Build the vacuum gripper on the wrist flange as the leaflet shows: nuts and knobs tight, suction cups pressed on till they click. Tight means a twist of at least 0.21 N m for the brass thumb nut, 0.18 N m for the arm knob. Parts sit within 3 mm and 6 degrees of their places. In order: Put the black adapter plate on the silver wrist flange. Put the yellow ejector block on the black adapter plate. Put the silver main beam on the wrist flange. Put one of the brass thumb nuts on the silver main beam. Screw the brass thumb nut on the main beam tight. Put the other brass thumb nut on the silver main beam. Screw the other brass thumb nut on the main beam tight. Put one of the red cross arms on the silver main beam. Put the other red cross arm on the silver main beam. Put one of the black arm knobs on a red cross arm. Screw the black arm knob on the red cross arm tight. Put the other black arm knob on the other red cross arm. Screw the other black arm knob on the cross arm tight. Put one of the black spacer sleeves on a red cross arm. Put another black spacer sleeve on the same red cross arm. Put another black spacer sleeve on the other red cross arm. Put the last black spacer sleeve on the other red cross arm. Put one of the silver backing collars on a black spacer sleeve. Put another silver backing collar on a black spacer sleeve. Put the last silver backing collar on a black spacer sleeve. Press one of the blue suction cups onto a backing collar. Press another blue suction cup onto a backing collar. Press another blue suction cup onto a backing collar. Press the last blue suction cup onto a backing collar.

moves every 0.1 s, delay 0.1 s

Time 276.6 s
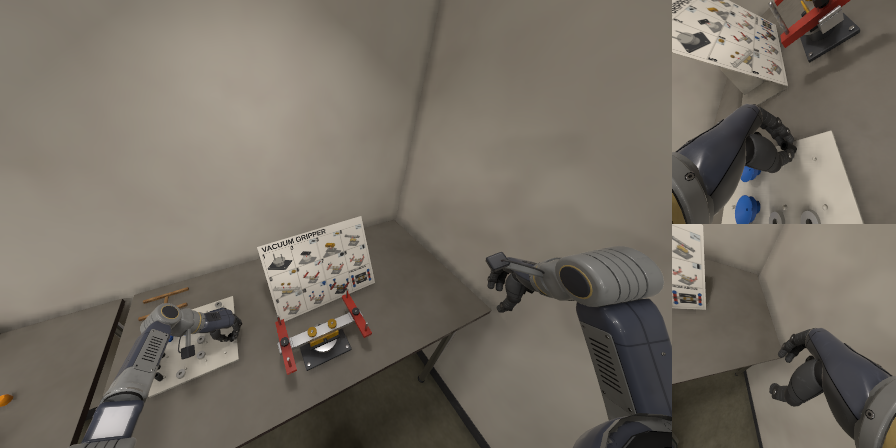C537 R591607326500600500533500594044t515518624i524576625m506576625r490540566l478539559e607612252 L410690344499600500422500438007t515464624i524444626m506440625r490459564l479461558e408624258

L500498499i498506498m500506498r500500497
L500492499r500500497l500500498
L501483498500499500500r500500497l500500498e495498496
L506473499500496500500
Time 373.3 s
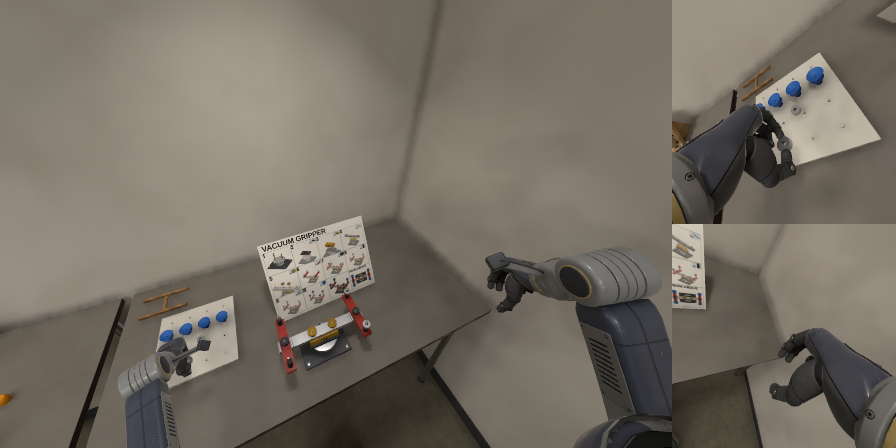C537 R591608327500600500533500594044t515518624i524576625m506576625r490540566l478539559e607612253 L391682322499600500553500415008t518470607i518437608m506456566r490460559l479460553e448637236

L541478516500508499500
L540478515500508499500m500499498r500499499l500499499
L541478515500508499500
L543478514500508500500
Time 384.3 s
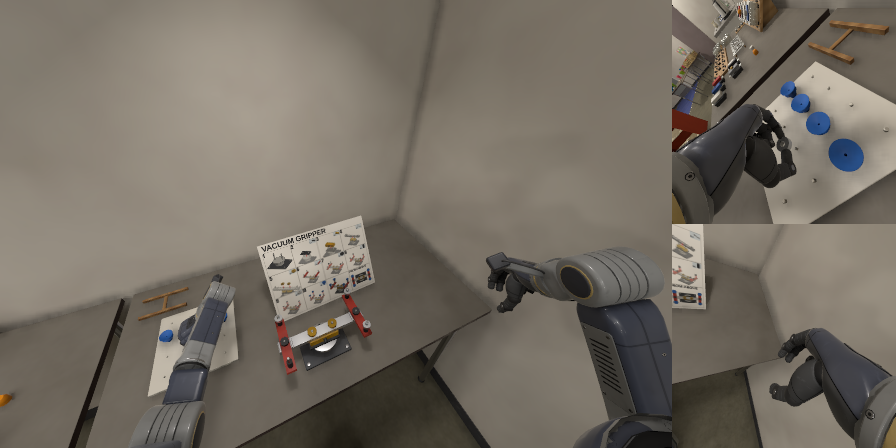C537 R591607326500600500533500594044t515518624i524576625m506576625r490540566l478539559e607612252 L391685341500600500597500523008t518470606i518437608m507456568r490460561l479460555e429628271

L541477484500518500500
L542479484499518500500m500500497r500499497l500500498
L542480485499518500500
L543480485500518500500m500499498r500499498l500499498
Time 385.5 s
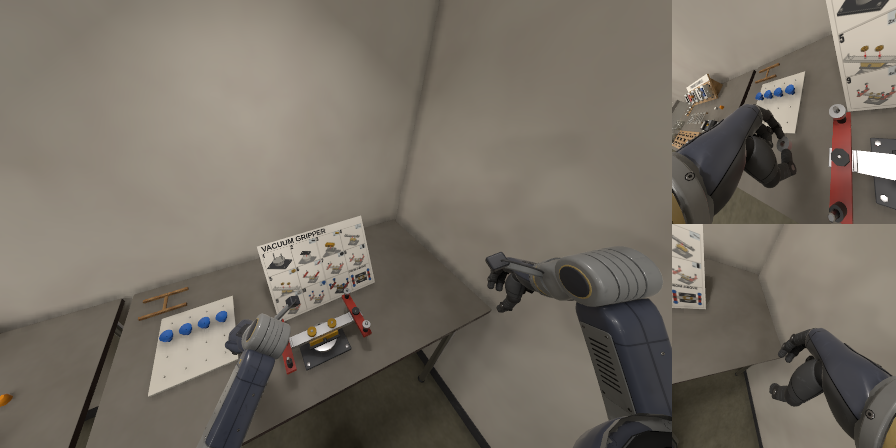C537 R591608327500600500533500594044t515518624i524576625m506576625r490540566l478539559e607612253 L447659322499600500583500444009t518470607i518437608m507455563r490457556l478459551e443637239

L542488485500517500500
L536495486500515499500
L528504489500513499500
L518510492500509500500
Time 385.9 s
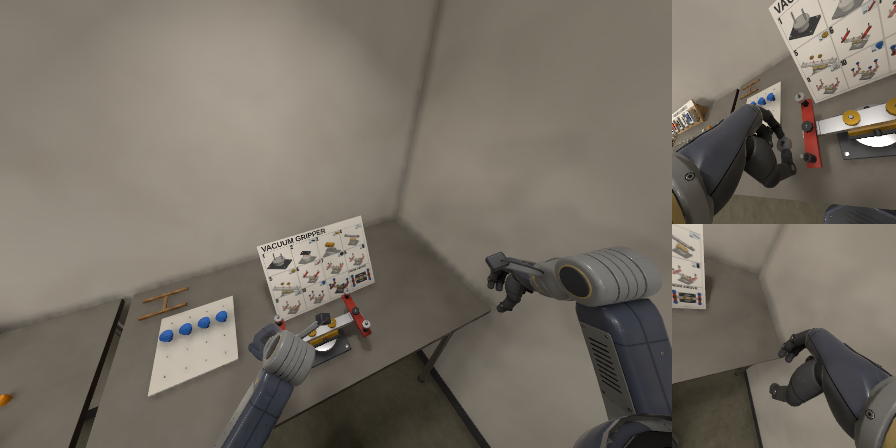C537 R591608327500600500533500594044t515518624i524576625m506576625r490540566l478539559e607612253 L464655316499600500567501426009t518470607i518437608m507455563r490457556l478459551e443637237

L507513496499505500500
L501510498
L499505499
hold
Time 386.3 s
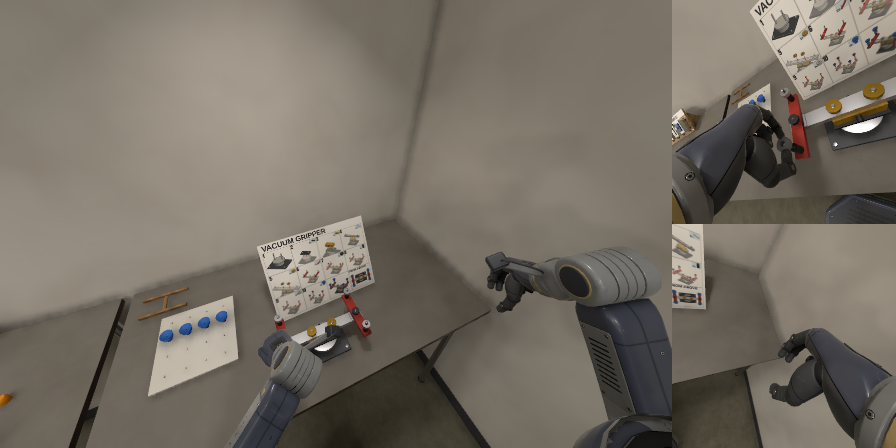C537 R591608327500600500533500594044t515518624i524576625m506576625r490540566l478539559e607612253 L468659315499600499562500421009t518470607i518437608m507455563r490457556l478459551e443637233

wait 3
L498500499
L497501500
L497502500
L498502499
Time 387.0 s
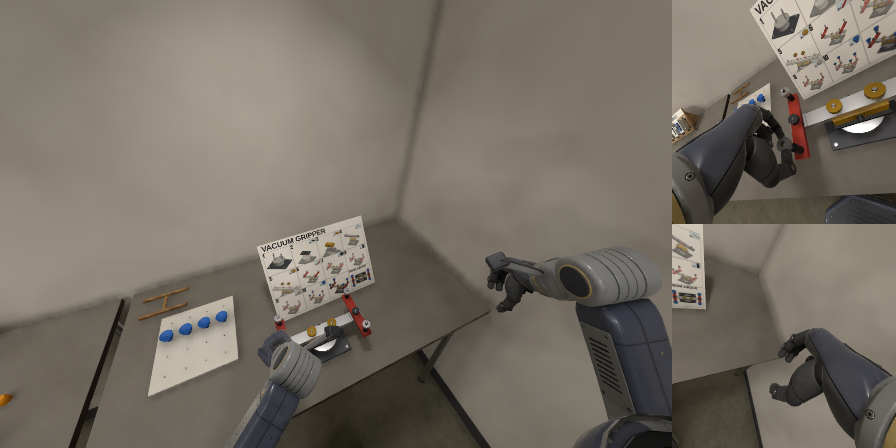C537 R591608327500600500533500594044t515518624i524576625m506576625r490540566l478539559e607612253 L467660315499600499562500421009t518470607i518437608m507455563r490457556l478459551e443637233

L499501499
hold
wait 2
L500500498
L499501498
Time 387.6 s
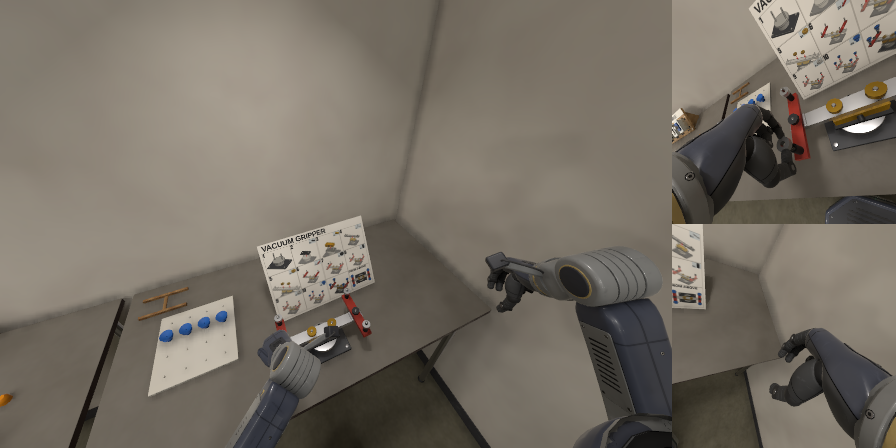C537 R591608327500600500533500594044t515518624i524576625m506576625r490540566l478539559e607612253 L467661315499600499562500421009t518470607i518437608m507455563r490457556l478459551e443637232

L499502498
L499503499
L499504499
hold
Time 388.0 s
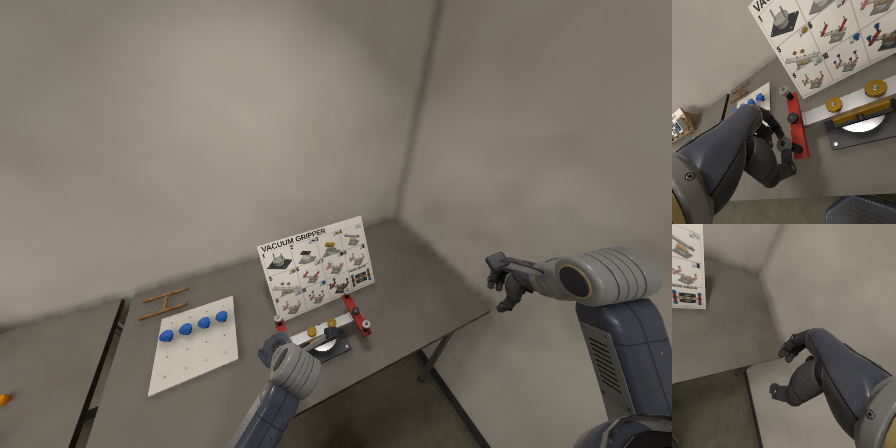C537 R591608327500600500533500594044t515518624i524576625m506576625r490540566l478539559e607612253 L467661315499600499562500421009t518470607i518437608m507455563r490457556l478459551e443637232

hold
hold
L499504500
L499509500
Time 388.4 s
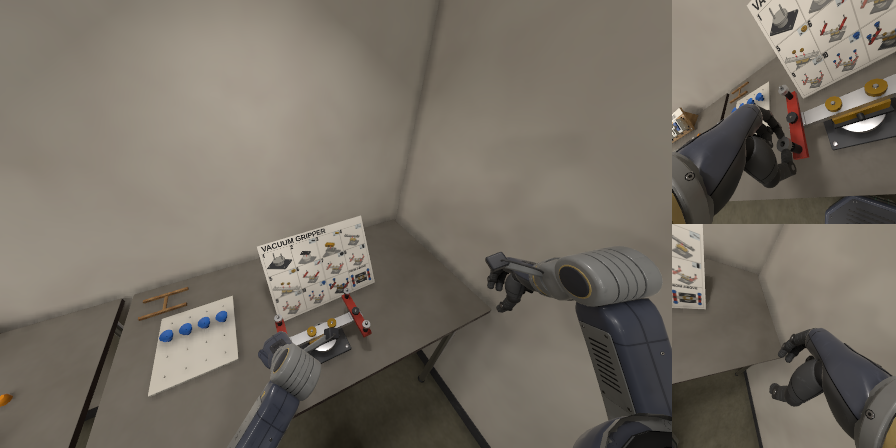C537 R591608327500600500533500594044t515518624i524576625m506576625r490540566l478539559e607612253 L467662315499600499562500421009t518470607i518437608m507455563r490457556l478459551e444637231

L499509500
L499507499
hold
hold
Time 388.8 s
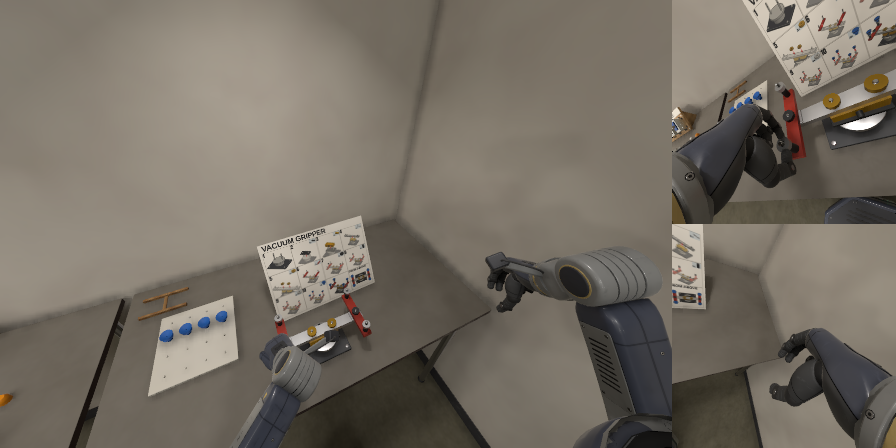C537 R591608327500600500533500594044t515518624i524576625m506576625r490540566l478539559e607612253 L467666315499600499562500421009t518470607i518437608m507455563r490457556l478459551e444637230

hold
hold
Lt499498499i500504498
Lt500499499i500502499
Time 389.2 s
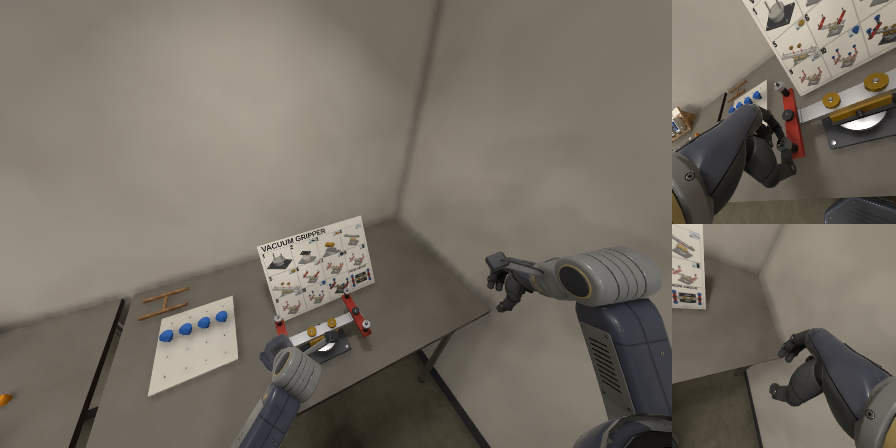C537 R591608327500600500533500594044t515518624i524576625m506576625r490540566l478539559e607612253 L467666315499600499562500421009t518470607i518437608m507455563r490457556l478459551e444637229

Lt500501500i500499500
Lt500503500i500498500
Lt500504501i500497500
Lt500505501i500496500
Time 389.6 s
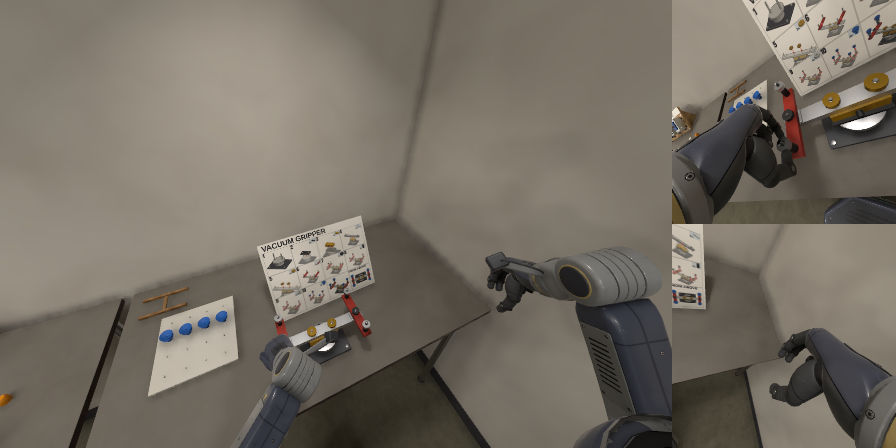C537 R591608327500600500533500594044t515518624i524576625m506576625r490540566l478539559e607612253 L467666315499600499562500421011t518472607i518436608m507455563r490457556l478459551e444637229

Lt499506500i499492500m500501505r500502504l500501502
Lm500501506r500501504l501502505
Li499496499m500500506r500502507l500501503
Lm500500506l500500502
